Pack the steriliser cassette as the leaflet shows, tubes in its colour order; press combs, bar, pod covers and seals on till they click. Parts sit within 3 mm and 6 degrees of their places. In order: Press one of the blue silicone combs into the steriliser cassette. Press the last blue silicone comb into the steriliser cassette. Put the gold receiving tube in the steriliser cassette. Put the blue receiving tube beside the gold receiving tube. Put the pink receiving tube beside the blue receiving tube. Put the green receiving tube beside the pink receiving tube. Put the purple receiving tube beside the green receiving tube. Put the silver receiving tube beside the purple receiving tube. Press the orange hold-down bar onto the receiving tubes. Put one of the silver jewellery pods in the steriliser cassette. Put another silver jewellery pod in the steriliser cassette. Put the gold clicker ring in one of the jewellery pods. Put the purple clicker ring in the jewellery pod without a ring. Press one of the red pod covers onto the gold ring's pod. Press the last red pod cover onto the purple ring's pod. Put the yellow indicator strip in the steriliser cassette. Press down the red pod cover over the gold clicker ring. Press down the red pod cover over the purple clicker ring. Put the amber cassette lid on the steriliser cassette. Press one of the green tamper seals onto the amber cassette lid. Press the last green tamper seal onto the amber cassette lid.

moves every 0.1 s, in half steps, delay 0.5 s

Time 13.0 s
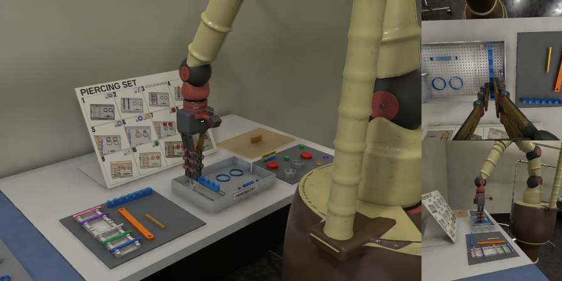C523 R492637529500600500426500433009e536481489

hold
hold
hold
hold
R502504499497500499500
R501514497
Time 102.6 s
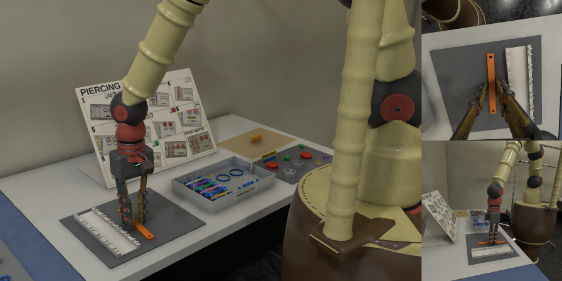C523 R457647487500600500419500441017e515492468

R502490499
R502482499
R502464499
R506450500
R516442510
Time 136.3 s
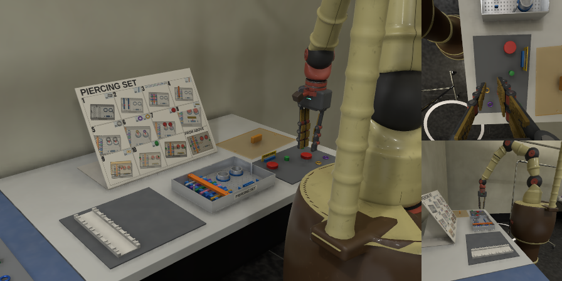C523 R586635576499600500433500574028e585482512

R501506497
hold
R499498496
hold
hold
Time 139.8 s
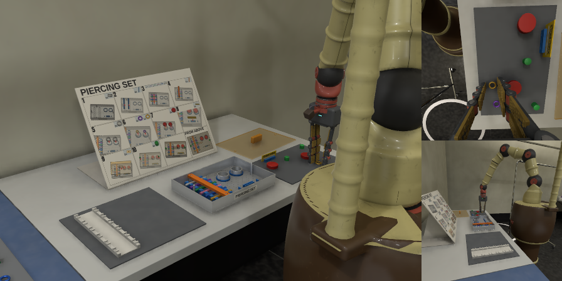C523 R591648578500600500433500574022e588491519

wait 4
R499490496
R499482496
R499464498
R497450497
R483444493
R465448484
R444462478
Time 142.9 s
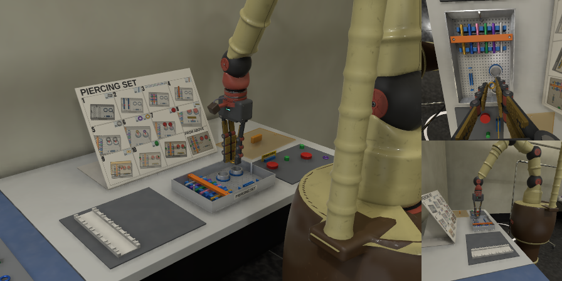C523 R516636549502600501433501574019e549482498

hold
hold
hold
hold
R507498502
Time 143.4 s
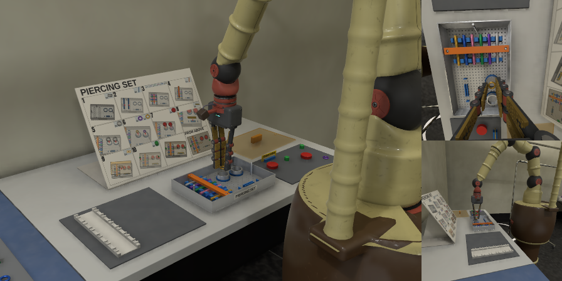C523 R513639548501600500433500574019e547484499

hold
hold
hold
hold
hold
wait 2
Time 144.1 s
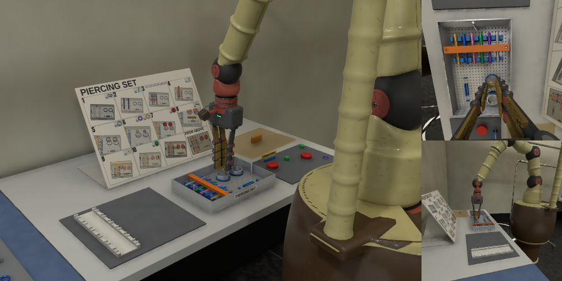C523 R514639549501600500433500574019e547484500

hold
R502502499
R500508500
R500512500
R502512499
R502510499
R502506499
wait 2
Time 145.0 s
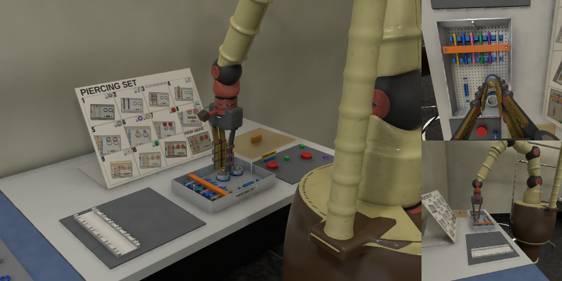C523 R513641549501600500433500574019e546485501

hold
R504496501500500500504
hold
R502498499
hold
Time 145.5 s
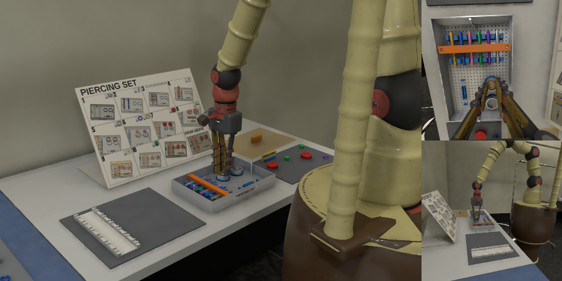C523 R513643549501600500433500574019e546486501

hold
hold
R504490499
R504480501
R509466503
R521458508500500500505
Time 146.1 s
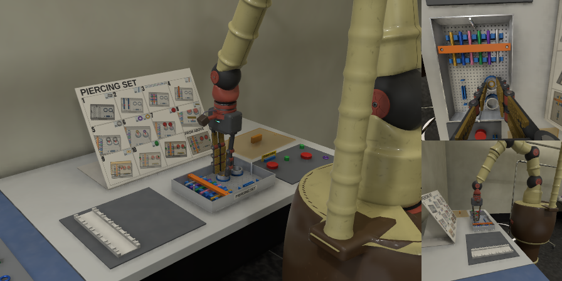C523 R513643549501600500433500574023e546486501

R544458519
R566468529
R584482538
R593492541
R596498542
R596498544
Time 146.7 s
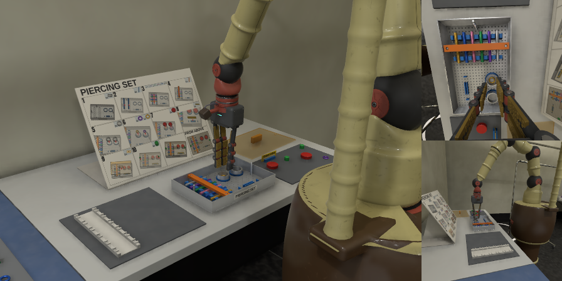C523 R518635551501600501433500574023e551481499

R598496542
R598496542
R598498542
R596498542
R596498542
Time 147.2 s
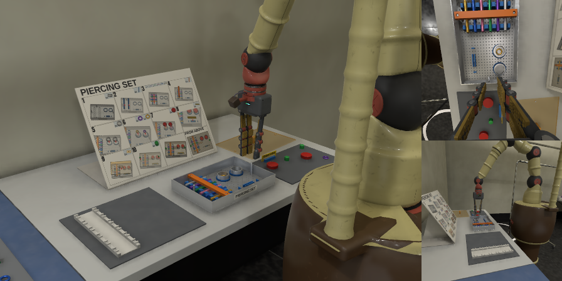C523 R542633562500600500433500574028e563480504

R596498542
R596498542
R594496543
R586500539
R576506534
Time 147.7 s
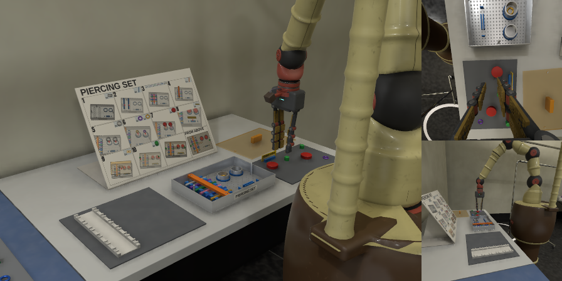C523 R565633572500600500433500574028e576481510

R564512528
R551514521
R533516512
R519516506
R507512502
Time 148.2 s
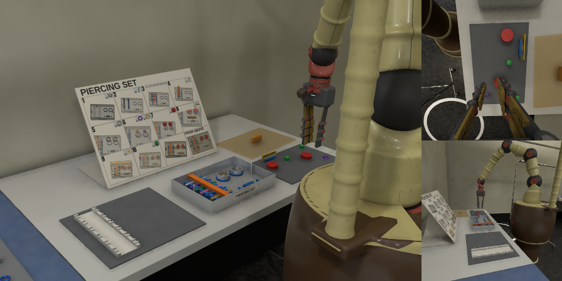C523 R590634584500600500433500574028e588485516

R502506499
R499502498
hold
hold
hold
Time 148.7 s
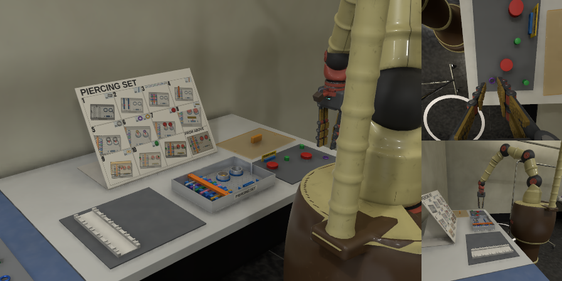C523 R600639588500600500433500574028e593490521

hold
hold
R496496495
hold
hold
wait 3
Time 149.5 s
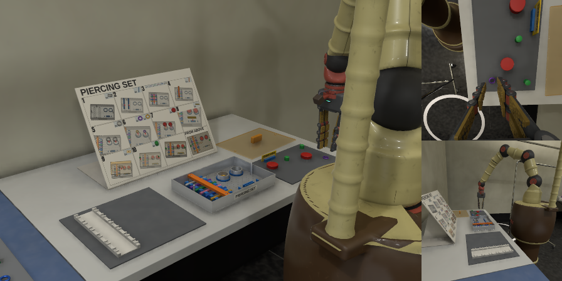C523 R600640589501600500433500574028e593490521

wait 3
R499502498
R499508498
R499518496
R499524498
R501524497
R501518497
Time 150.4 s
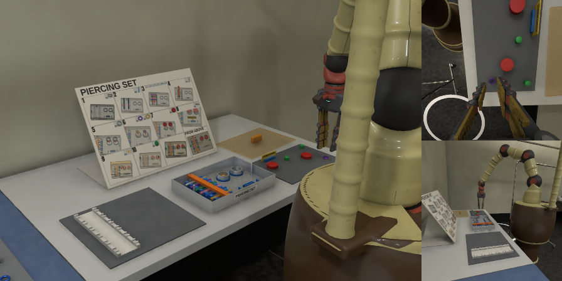C523 R600640588501600500433500574028e593490521

R499512496
R499506496
hold
hold
hold
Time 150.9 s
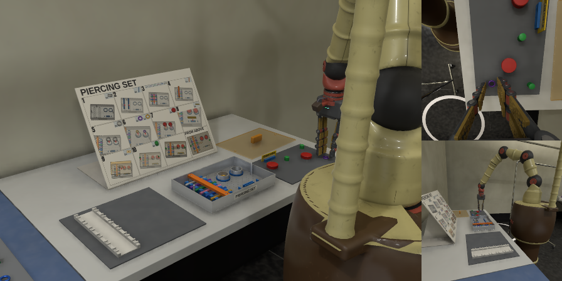C523 R600646589501600500433501574028e593494524

R499496498502500499490
hold
hold
hold
hold
R501496496500500500497
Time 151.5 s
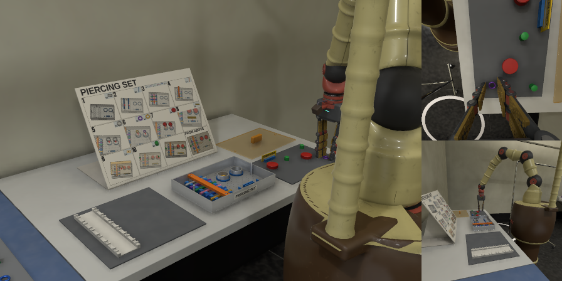C523 R600648589501600501433500574028e593495525

hold
hold
R499500498500500500491
R499500498500500500491
hold
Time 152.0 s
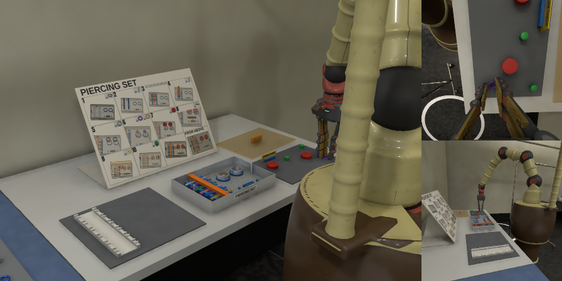C523 R600648589501600501433500574019e593495524

R499500496500500500514
R497502499500500500509
hold
R499500496
hold
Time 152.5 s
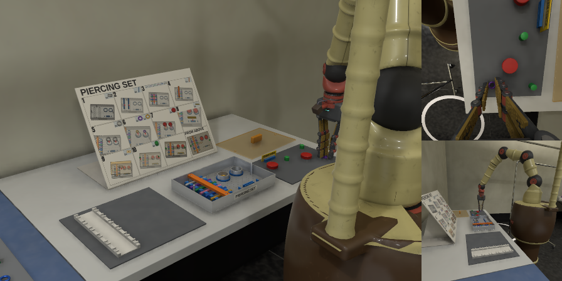C523 R600647588501600501433500574009e593495524

hold
hold
hold
hold
hold
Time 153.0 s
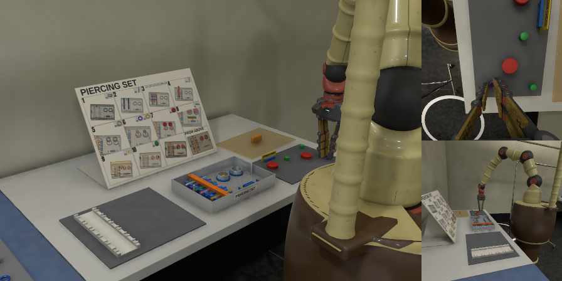C523 R600647589501600501433500574017e593495524

hold
hold
hold
R499500496500500500510
hold
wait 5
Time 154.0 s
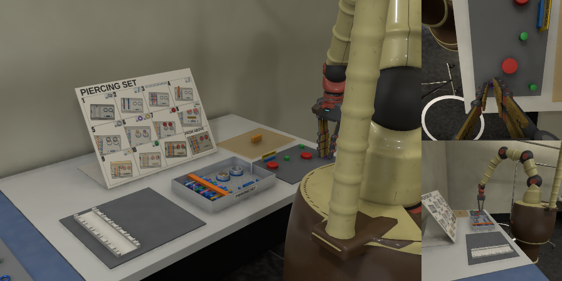C523 R600647589501600501433500574020e593495524

hold
R499492496
R499484496
R499472498
R499464498
R501466497
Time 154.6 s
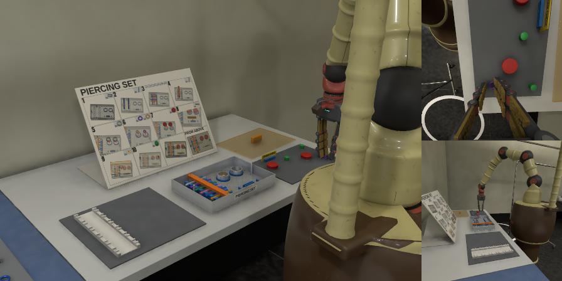C523 R600647589501600501433500574027e593495524

R501474497
R499484498
hold
hold
hold
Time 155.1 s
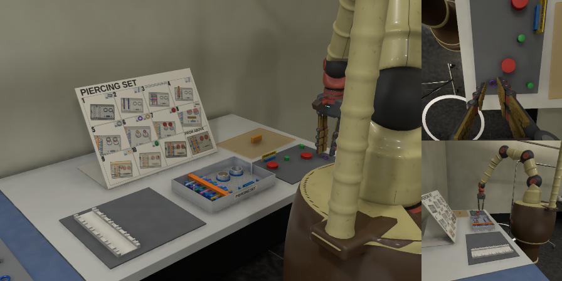C523 R600641588501600501433500574028e593491521

hold
hold
hold
hold
hold
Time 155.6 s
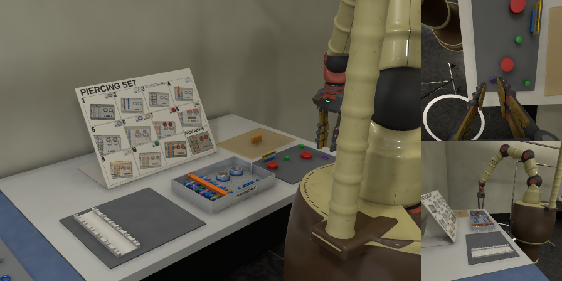C523 R600640588501600501433500574028e593490521

R499502498
R500510500
R500520500
R500524500
R499522498
R499518498
R499512496
R499504496
R499500498
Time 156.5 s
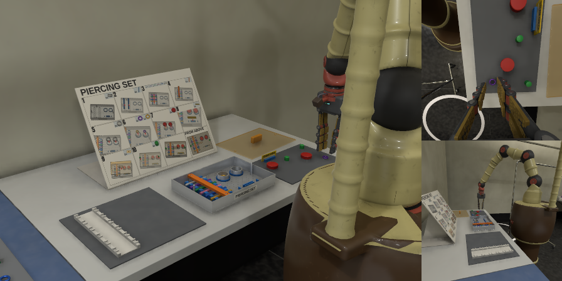C523 R600644589501600501433500574028e593493523

hold
hold
R499498498500500500490
hold
hold
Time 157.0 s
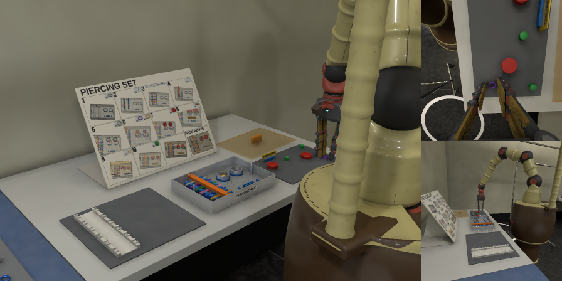C523 R600648589501600501433500574028e593495525

hold
hold
hold
R499496496
hold
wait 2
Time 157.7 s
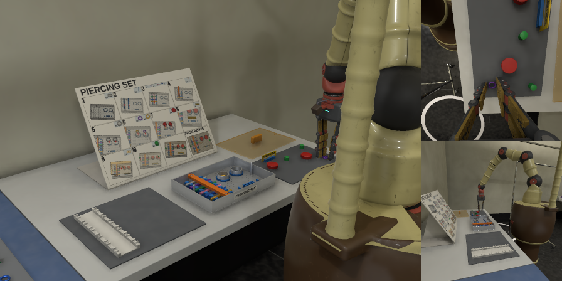C523 R600648589501600500433500574019e593496525

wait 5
R501490497
R499482498
R499464496
R496450495
R484442490
R466446486
R446462478
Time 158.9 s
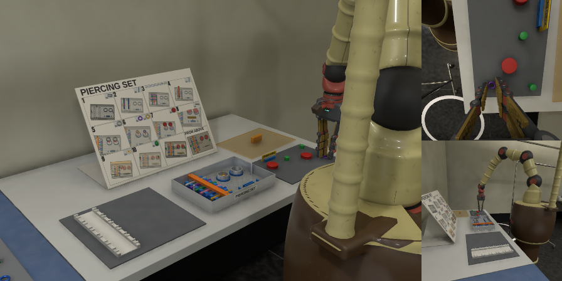C523 R600646589501600501433500574019e593494524

R429480470
R417492464
R412494461
R411496460
R411496460
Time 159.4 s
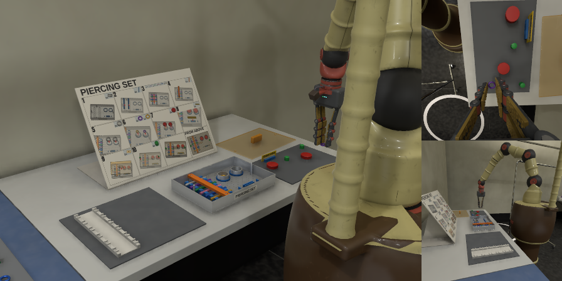C523 R593634586501600501433500574019e589486517

R411498460
R411498460
R410496462
R410496462
R409498460
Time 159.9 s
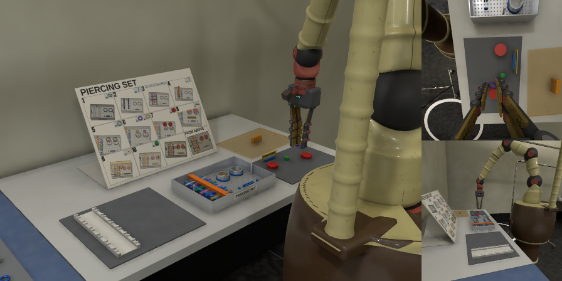C523 R567633576502600501433500574019e577482511

R412498461499502503500
R417500466
R426504467
R438510472
R451512478
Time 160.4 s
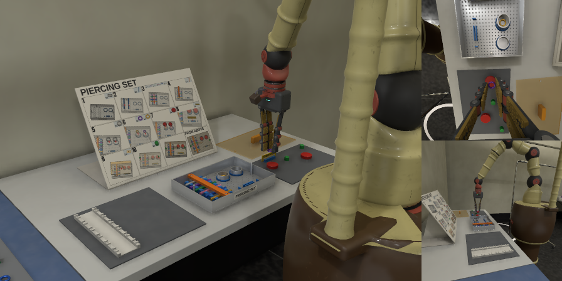C523 R543634566502600501433500574019e565481506

R465514484
R480512490
R492508494
R499506498
hold
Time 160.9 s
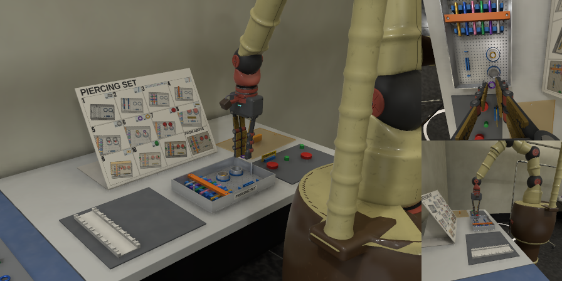C523 R526636559502600501433500575019e555482503

hold
hold
hold
hold
R504498501
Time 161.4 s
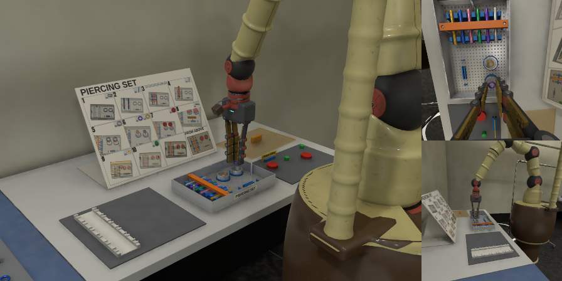C523 R523639558501600501433500575019e552484504

hold
hold
hold
R502496499
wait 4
R502502499
R502508499
R502514499
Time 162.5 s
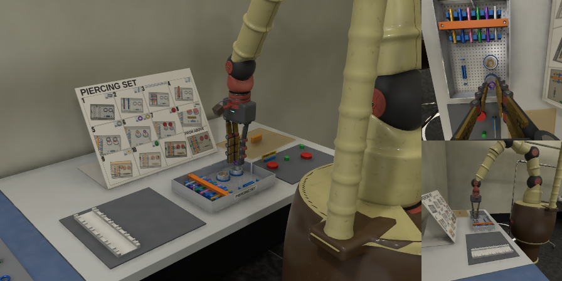C523 R523639558501600501433500575019e553484504

R502516499
R504512499
R504504499501498502500e499514504
R502500499e499510503
R501498497500500500500
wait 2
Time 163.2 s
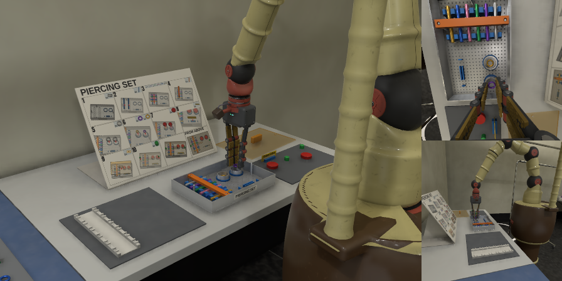C523 R523643558501600500433500575019e551487506

R502498499500500500504
hold
hold
hold
hold
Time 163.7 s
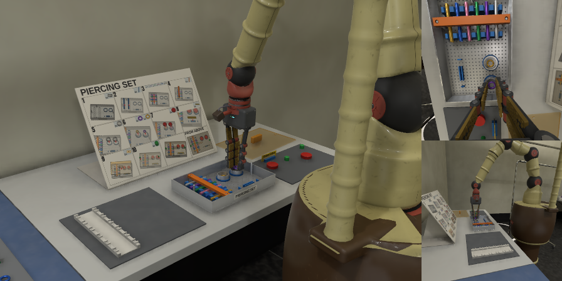C523 R523643558501600500433500574019e552487506

hold
hold
R502492499
R502488499
R502480499
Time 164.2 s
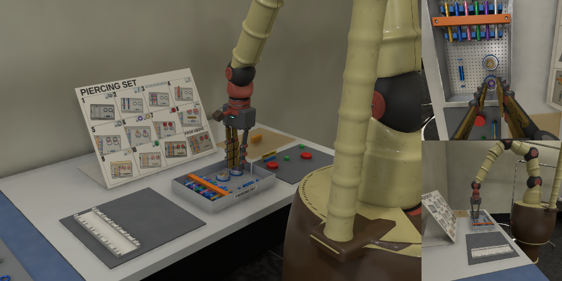C523 R523643558501600500433500574023e552487506

R503478497
R501480497
R502486499
hold
R502496499
hold
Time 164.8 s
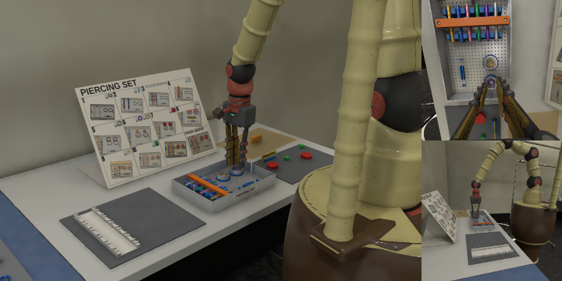C523 R523640558501600501433500574023e553485505

hold
hold
hold
hold
hold
hold
